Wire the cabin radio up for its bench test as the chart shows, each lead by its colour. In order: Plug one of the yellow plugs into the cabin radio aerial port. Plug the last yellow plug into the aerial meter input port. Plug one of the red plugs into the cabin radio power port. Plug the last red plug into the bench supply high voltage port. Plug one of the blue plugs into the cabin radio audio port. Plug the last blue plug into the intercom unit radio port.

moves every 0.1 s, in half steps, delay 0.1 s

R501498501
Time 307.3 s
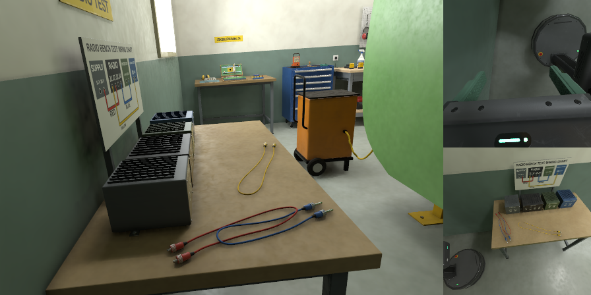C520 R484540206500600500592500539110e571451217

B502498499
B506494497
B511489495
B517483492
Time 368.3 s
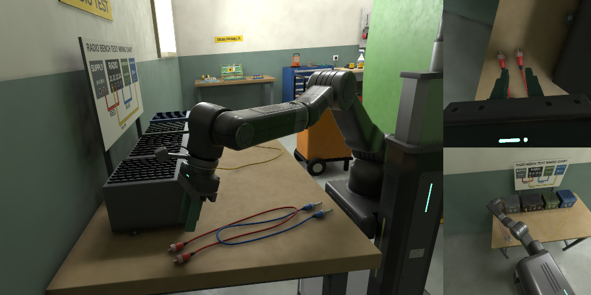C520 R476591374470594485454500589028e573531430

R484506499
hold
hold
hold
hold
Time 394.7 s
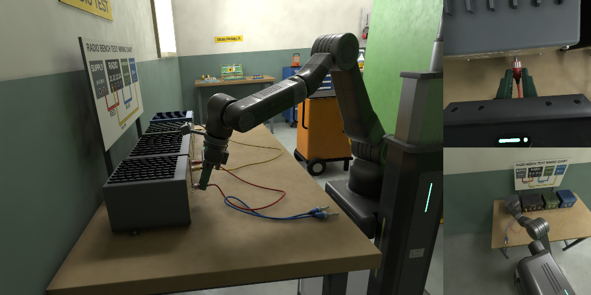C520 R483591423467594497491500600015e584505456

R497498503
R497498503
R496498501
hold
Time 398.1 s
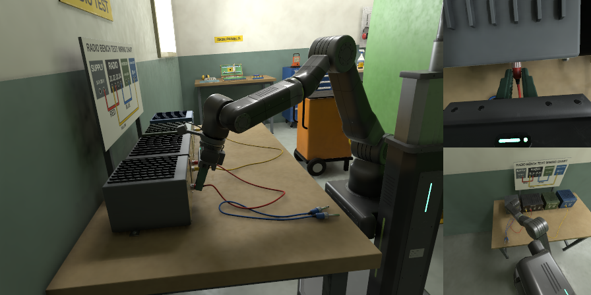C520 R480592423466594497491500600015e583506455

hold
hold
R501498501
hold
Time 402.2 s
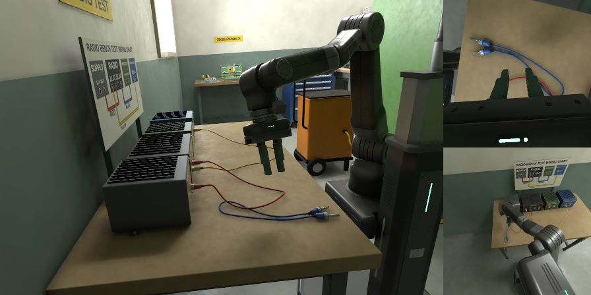C520 R534575404515594470411500455028e605493463

R525502494499466499500
R525502497499466499500
R524502498500464500500
R524502498500464500500
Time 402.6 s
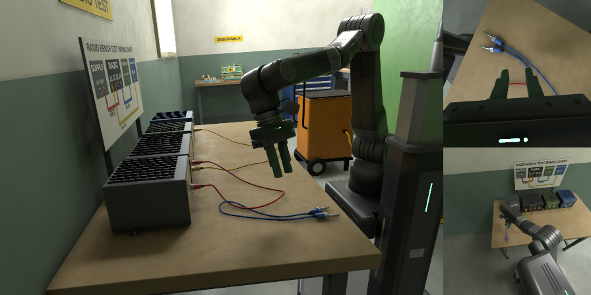C520 R539575403523594475426500433028e604494461

R524504498500464500500
R524506498500466500500
R523508497500466500500
R523510497500464500500
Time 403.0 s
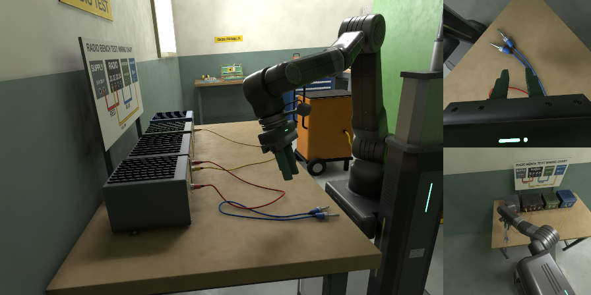C520 R544577402529594482446500416028e604495458

R521510498500464500500
R521512498500464500500
R523514500500466500500
R521516498500466500500
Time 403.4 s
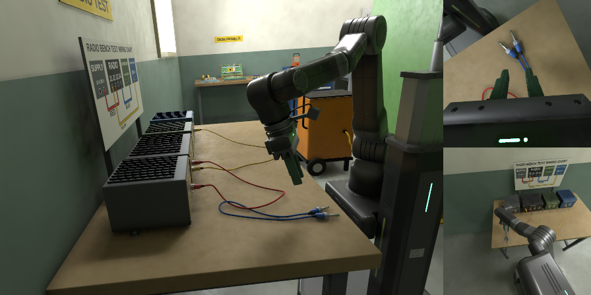C520 R548579401532594489468500405028e604495456

R520516500500464500500
R520516500500464500500
R520516500500464500500
R518516501500466500500
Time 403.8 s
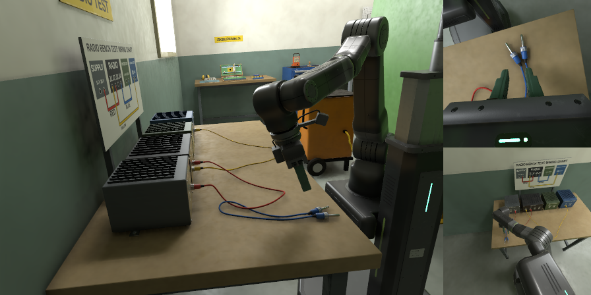C520 R552584401534594500497501400028e604497452

R516514501500470500500
R516512501500472500500
R513510501500478500500
R507506501500486500500
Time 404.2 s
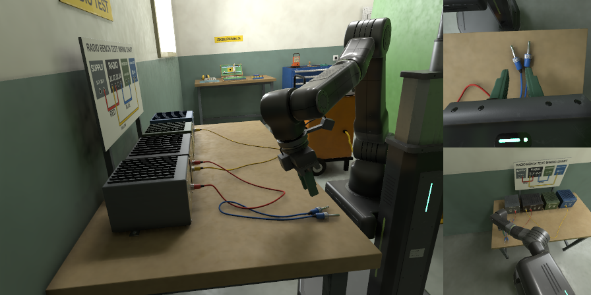C520 R555586400534594506516501401028e604498450

R503502503
R503500503
hold
hold
hold
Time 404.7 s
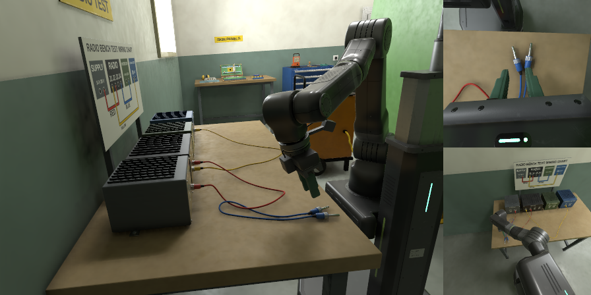C520 R555587400533594508520501402028e604498449

R503500503499498501500
R507500504499496501503
R511500505500494500500
R511502505500494500500
R511504505500494500494
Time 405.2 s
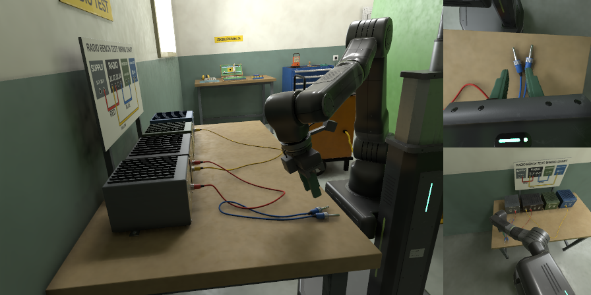C520 R557588401533594509524501403031e605497449

R511504505500494500500
R511504505499494499500
R511504505499494499500
R511504505500494500500
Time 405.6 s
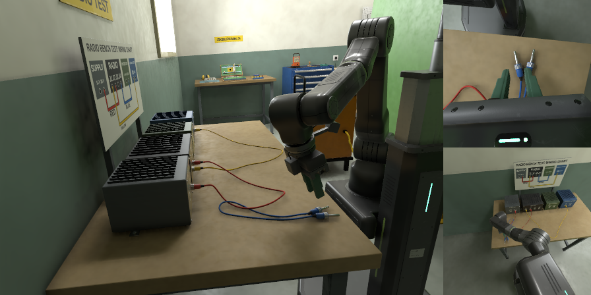C520 R558589402533594510527500404025e606497450

R511504505500494500500
R511504505500494500500
R510504504499494501500
R510506504499494501503
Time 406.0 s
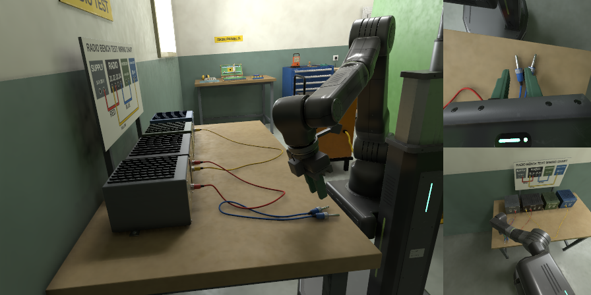C520 R561590402533594511532500405025e607496450

R511506505500496500500
R510506504500496500500
R509504506500494500500
R509506506500496500495
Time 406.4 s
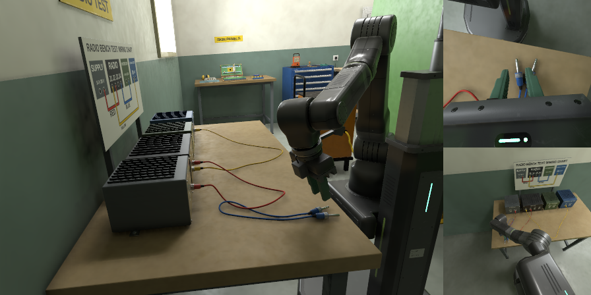C520 R562591403532594512535500406028e608496450

R507508504500496500500
R509508503
R509506503500496500506
R507508504
